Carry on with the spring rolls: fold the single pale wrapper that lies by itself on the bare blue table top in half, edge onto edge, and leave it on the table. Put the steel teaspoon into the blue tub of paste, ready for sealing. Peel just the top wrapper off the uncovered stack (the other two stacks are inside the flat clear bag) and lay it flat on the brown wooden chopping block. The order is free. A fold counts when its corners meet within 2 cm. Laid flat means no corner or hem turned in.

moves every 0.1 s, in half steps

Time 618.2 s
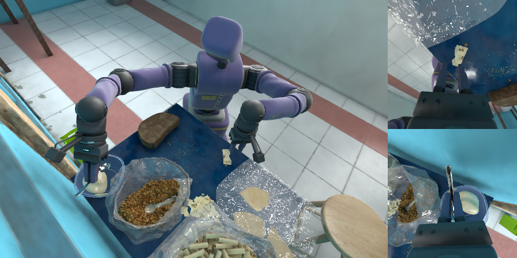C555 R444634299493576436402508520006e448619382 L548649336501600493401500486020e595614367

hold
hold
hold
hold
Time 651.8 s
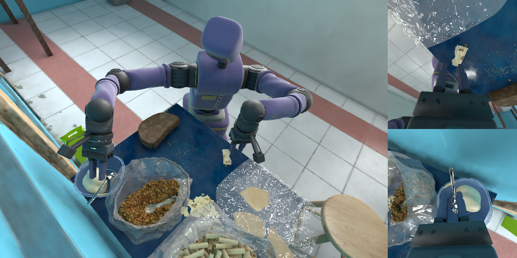C555 R445638304492574434402508520016e443624388 L548648336502600493401501486020e595614367

R471456568506524502500 L517498463494502501497
R460470577509532502500 L527498440493500500500
R455476584509536502503e488498533 L536498422491502498492
R451482586510536503500 L539504414490502497500
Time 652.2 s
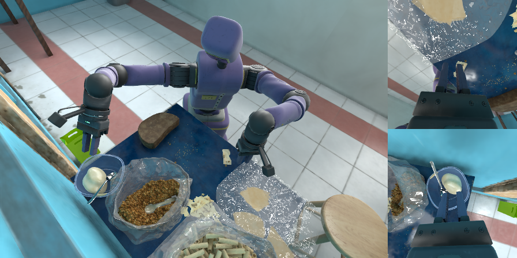C555 R436630321477577441409505542016e440624396 L554648323501599489401500487015e593615366

R448488586512536501508 L536510415488502499500
R444496588511536498500 L531518421490502500500
R441500589511536496504 L530524430491502498500
R441502589511536496500 L524522448
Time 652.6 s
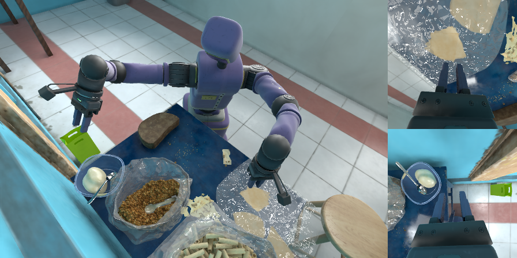C555 R424629340464582454423502564028e437627403 L560652305502599483401500489015e583619362

R447502581510534497500 L517516468494500498500
R463500557507524498500 L510508487
R478500533506514499500
R484500521503510500500
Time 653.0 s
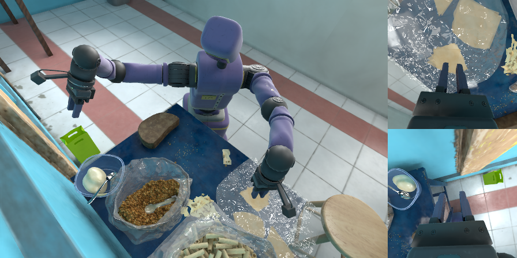C555 R415629352459584465436500577028e436630407 L562654299502598481401500489015e576620362

R490500513501506498505
L502500507
hold
R502498501500500503497
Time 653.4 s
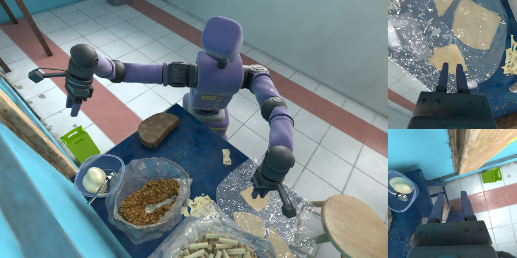C555 R413630353459585467438501579033e436630407 L562654299503598481401500489015e576620362

hold
R502498504500500500500
hold
hold
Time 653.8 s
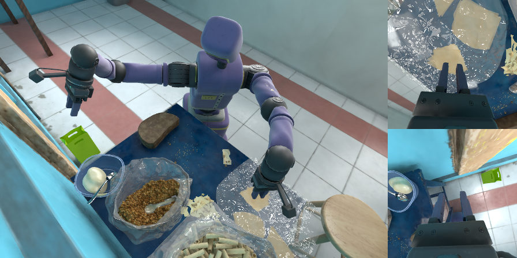C555 R413630353458585467438500579030e436630408 L562654299503598481401500489015e576620362

R502498501
hold
hold
hold
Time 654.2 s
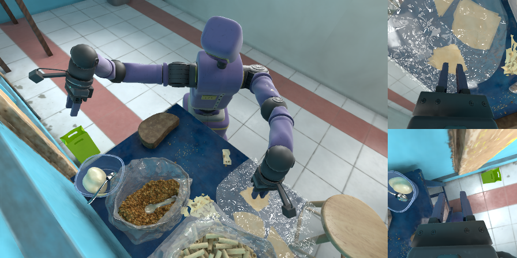C555 R413630353458585467438500579030e436630408 L562654299503598481401500489015e576620362

hold
hold
hold
hold
